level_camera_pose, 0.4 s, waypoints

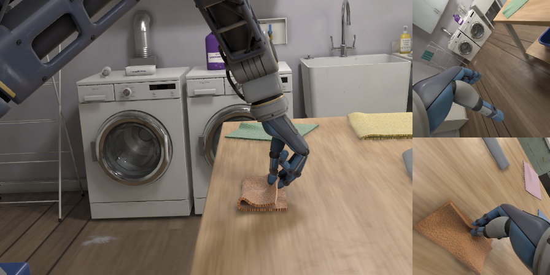R 107 286 912, -34 94 6, 93 35 -15, 0, tips 12 31 106, 21 41 105, 7 43 107, -9 36 47. L -369 103 961, 0 100 0, -7 0 -100, 81, tips 13 10 103, 18 -89 104, 3 -89 105, -11 -90 102. Camera 318, -1 22 98, 100 6 0
R527572478466594506593535485000t500500500i500500500m500500500r500500500 L408526490500600500493500400081t500500500i500500500m500500500r500500500

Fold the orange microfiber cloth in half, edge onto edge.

R527572478465594505593535486000t501518494i498494498m497490495
